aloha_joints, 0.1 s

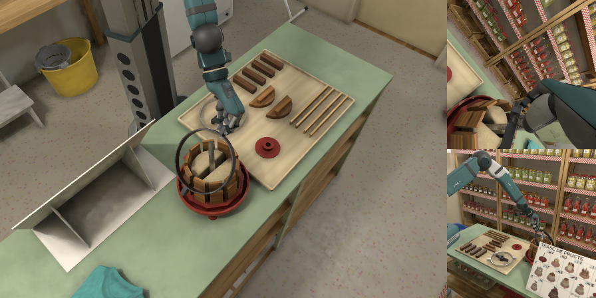R joints 47 46 96 -4 -29, 498 -474 257, -12 -30 -95, 91 -40 1, 1, tips 14 35 124, 17 58 125, 7 45 62. Torso joints 802. Base. Camera 720 -993 992, -22 52 -83, 92 39 0
[0.820, 0.804, 1.675, -0.063, -0.514, 0.01, 0.014, 0.035, 0.124, 0.017, 0.058, 0.125, 0.007, 0.045, 0.062, 0.802, 0.000, 0.000, 0.000]

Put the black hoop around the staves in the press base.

[0.792, 0.849, 1.692, -0.119, -0.475, 0.01, 0.018, 0.061, 0.112, 0.021, 0.031, 0.112, 0.007, 0.045, 0.062, 0.802, 0.000, 0.000, 0.000]
